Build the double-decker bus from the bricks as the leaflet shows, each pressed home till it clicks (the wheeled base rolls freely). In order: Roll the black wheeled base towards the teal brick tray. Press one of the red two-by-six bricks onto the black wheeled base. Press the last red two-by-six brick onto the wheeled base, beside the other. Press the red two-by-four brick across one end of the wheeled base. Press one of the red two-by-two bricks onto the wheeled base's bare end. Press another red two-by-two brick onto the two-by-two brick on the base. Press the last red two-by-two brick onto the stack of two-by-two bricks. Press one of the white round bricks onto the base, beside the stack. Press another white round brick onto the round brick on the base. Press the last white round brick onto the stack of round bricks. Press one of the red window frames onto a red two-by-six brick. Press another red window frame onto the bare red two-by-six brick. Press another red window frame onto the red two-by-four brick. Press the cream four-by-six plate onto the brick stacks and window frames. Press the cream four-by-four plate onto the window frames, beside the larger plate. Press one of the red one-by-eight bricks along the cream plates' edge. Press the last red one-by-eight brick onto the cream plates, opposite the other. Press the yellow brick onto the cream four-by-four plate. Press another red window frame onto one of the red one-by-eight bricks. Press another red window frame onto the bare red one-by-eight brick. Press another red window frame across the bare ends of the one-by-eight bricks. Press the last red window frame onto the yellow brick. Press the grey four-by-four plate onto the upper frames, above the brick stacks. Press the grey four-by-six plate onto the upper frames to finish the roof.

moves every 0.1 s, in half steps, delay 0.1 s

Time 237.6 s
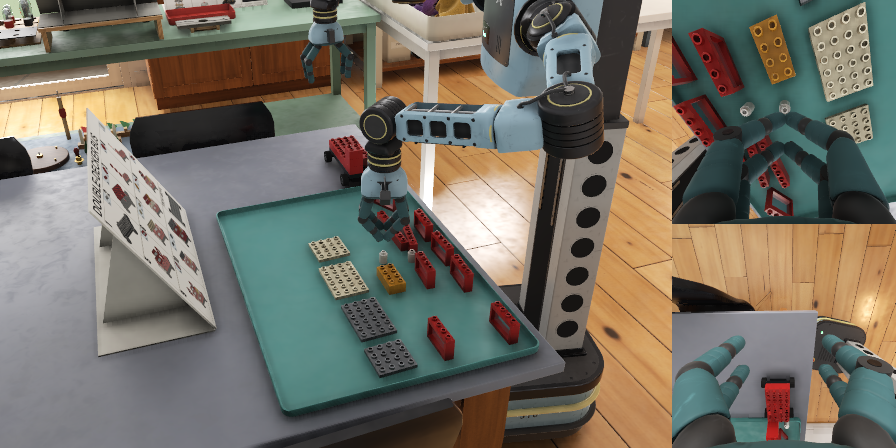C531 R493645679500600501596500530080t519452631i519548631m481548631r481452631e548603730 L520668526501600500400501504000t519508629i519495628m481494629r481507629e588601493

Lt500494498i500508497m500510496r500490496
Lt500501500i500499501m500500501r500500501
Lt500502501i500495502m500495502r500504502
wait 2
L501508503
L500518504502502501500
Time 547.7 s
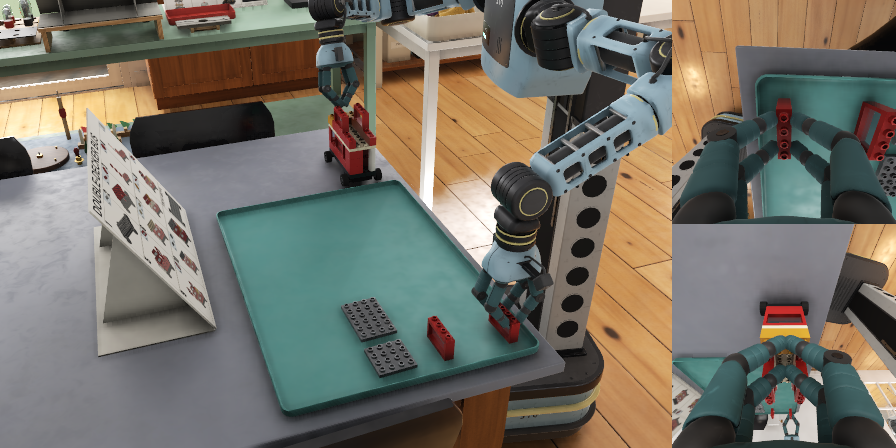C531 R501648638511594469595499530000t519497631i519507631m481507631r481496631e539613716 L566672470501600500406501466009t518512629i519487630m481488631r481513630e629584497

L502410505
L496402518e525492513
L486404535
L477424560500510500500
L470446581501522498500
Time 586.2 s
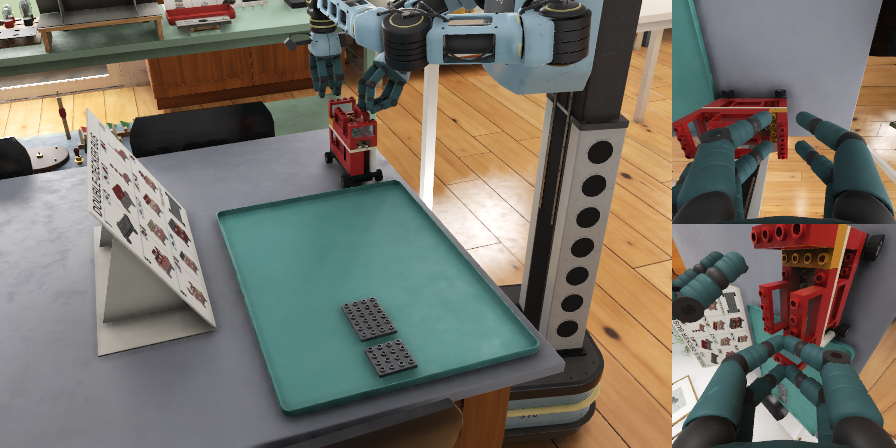C531 R516642613442570458569570521000t519495631i519505630m481507631r481496631e540621711 L491637634502600499470502596024t518520631i519480631m481479631r481520631e534592572

L456502388501500503500
L484506370
L502508365
L510510366
L513510370500498500500
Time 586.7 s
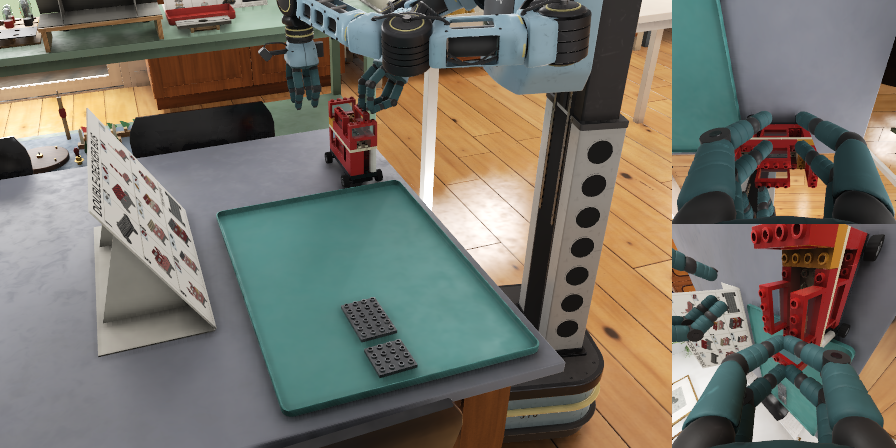C531 R516642613442570458569570521000t519495631i519505630m481507631r481496631e540621711 L481638613501600499470501596024t518520631i519480631m481479631r481520631e533592558

L513512370498492499500
L517512370499484497500
L524516368499472497500
L531518369501464498500e547524396
L535520369501458498500
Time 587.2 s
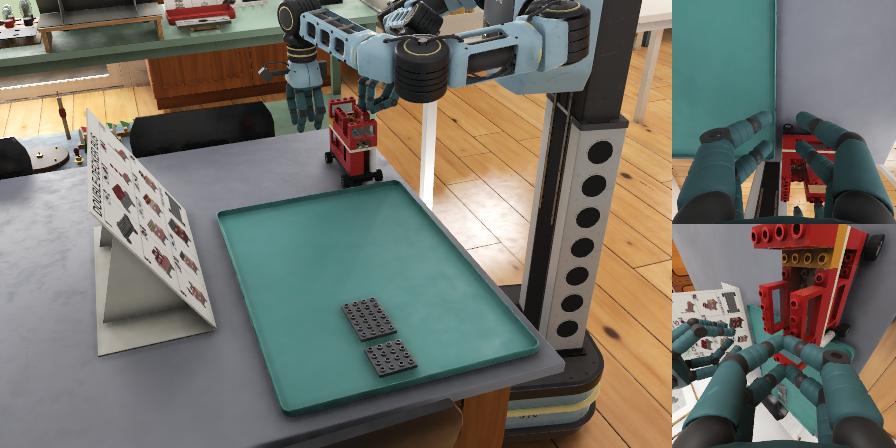C531 R516642613442570458569570521000t519495631i519505630m481507631r481496631e540621711 L484640587501600499464501593024t518520631i519480631m481479631r481520631e537595535

L537520370499456497500
L537520370499456497500
L538520372499456497500
L536520371498456499500
L536518371498456499500
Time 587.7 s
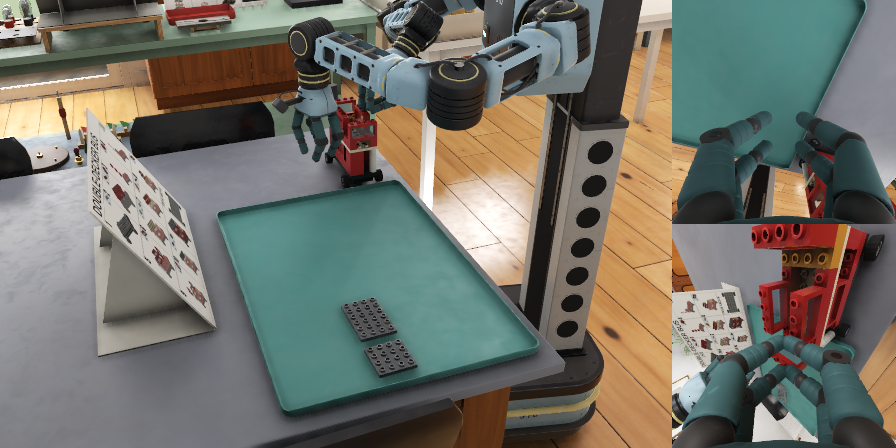C531 R516642613442570458569570521000t519495631i519505630m481507631r481496631e540622711 L490644561501600500438501579024t518520631i519480631m481479631r481520631e550599515

L534518372498456499500
R500500500 L535518373500456500500
R501492498 L535520375500456500500
R501480498 L536520376498456499500
R500464500 L536518376498456499500
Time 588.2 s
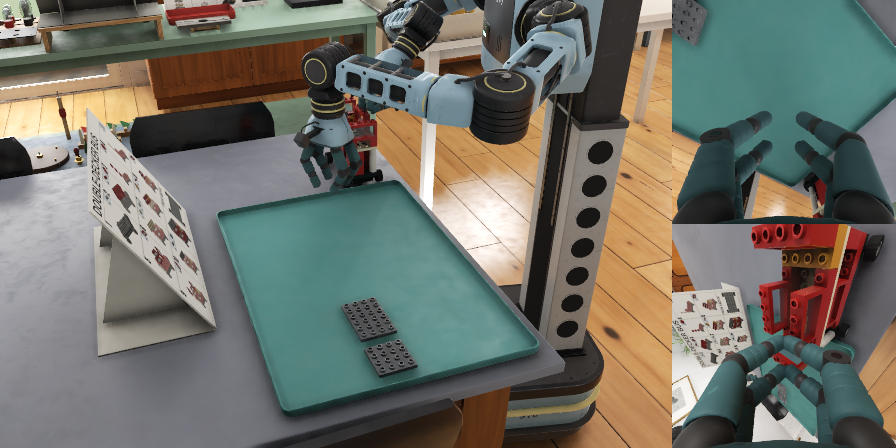C531 R516641613442570458569569521000t519495631i519506630m481507631r481496631e540622711 L497648536501600501417500556024t518520631i519480631m481479631r481520631e565599502

R497454507501500498500 L536516376498456499500
R493450521502500490500 L538514377498456499500
R484458541504500482500 L538516377500456500500
R473472565504498471500 L539518375498456499500
R463486582507498466500 L539518375498456499500
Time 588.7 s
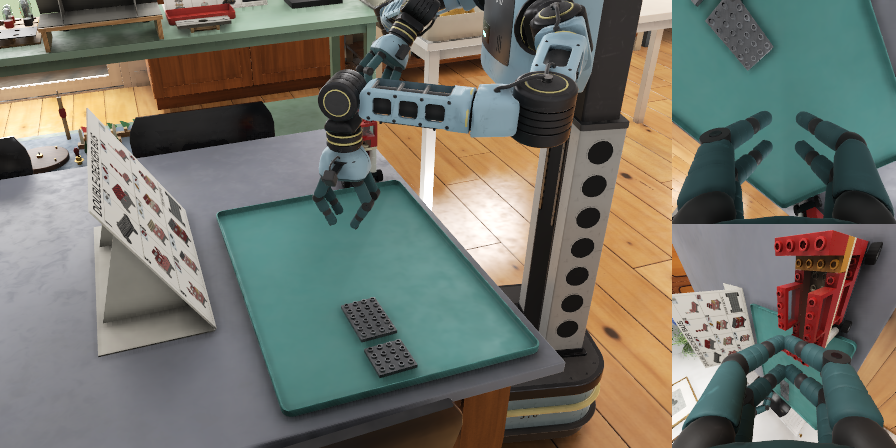C531 R515633615445573459572566521000t519496631i519506631m481507631r481496631e538618711 L504652511501600501404501528024t518520631i519480631m481479631r481520631e579597495

R455494596506498463500e541454575 L539516375498458499500
R450496600507498461500 L539516375498458499500
R449496604505498460500 L538518372498456499500
R450496607506498459500t500508495i500487493m500486493r500514492 L537518374497456501500
R451498609507498459500t500488501i500508500m500507500r500491500 L535518375497456501500
